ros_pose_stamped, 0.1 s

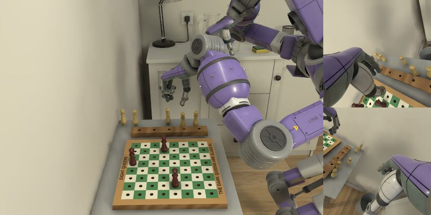R 438 -158 249, 0 0 -100, 100 0 0, 96, tips 15 -12 123, 21 106 124, 4 106 125, -13 107 122. L 573 100 176, 6 -1 -100, -84 53 -5, 35, tips 15 -22 124, 24 -71 126, 6 -72 125, -10 -40 66. Base. Camera 500 913 581, 13 -87 -47, -99 -12 -4
right_pose: {position: {x: 0.4375, y: -0.1584, z: 0.2486}, orientation: {x: 0.707, y: 0.707, z: 0.000, w: 0.000}}
right_gripper: {position: 0.0960}
right_thumb: {thumb_x: 0.0149, thumb_y: -0.0120, thumb_z: 0.1231}
right_index: {index_x: 0.0211, index_y: 0.1056, index_z: 0.1242}
right_middle: {middle_x: 0.0039, middle_y: 0.1062, middle_z: 0.1253}
right_ring: {ring_x: -0.0126, ring_y: 0.1067, ring_z: 0.1216}
left_pose: {position: {x: 0.5726, y: 0.1005, z: 0.1756}, orientation: {x: -0.483, y: 0.875, z: -0.017, w: 0.025}}
left_gripper: {position: 0.0348}
left_thumb: {thumb_x: 0.0151, thumb_y: -0.0218, thumb_z: 0.1245}
left_index: {index_x: 0.0238, index_y: -0.0709, index_z: 0.1256}
left_middle: {middle_x: 0.0060, middle_y: -0.0723, middle_z: 0.1254}
left_ring: {ring_x: -0.0099, ring_y: -0.0401, ring_z: 0.0664}
base: {forward: 0.0000, left: 0.0000, turn_left: 0.000}

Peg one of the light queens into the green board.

right_pose: {position: {x: 0.4376, y: -0.1585, z: 0.2485}, orientation: {x: 0.707, y: 0.707, z: 0.000, w: 0.000}}
left_pose: {position: {x: 0.5870, y: 0.0563, z: 0.1566}, orientation: {x: -0.412, y: 0.910, z: -0.023, w: 0.031}}
left_gripper: {position: 0.0292}
left_thumb: {thumb_x: 0.0151, thumb_y: -0.0248, thumb_z: 0.1235}
left_index: {index_x: 0.0238, index_y: -0.0669, index_z: 0.1246}
left_middle: {middle_x: 0.0060, middle_y: -0.0693, middle_z: 0.1244}
left_ring: {ring_x: -0.0099, ring_y: -0.0401, ring_z: 0.0654}
base: {forward: -0.0003, left: 0.0000, turn_left: 0.000}
